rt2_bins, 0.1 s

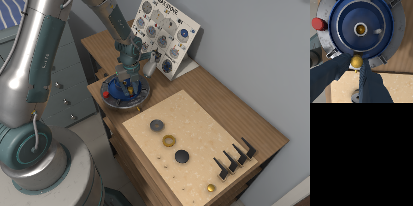R 486 115 96, 0 0 -100, 93 -36 0, 23. Camera 70 -460 893, 43 45 -78, 72 -69 -1

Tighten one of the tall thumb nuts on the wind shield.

0 128 128 128 128 127 124 215
